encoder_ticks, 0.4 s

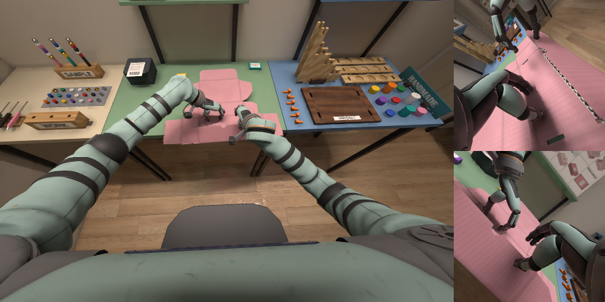R joints 28 21 -36 116 19 -87 68, 500 -71 65, 34 6 -94, 93 15 34, 42, tips 14 13 105, 18 68 105, 3 68 105. L joints 58 24 -42 67 96 -76 -23, 553 31 15, 0 0 -100, -20 98 0, 40, tips 11 -13 104, 17 -66 105, 3 -65 105. Torso joints 240. Base. Camera 123 -3 545, 45 -2 -89, -4 -100 1
2369,2291,1637,3367,2267,1056,2821,42,14,13,105,18,68,105,3,68,105,2704,2321,1566,2810,3137,1187,1788,40,11,-13,104,17,-66,105,3,-65,105,240,0,0,2048

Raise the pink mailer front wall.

2397,2289,1642,3302,2284,1091,2806,29,11,19,103,18,68,105,3,67,105,2695,2310,1566,2785,3133,1200,1761,39,18,-15,105,18,-66,106,3,-67,106,239,0,0,2048
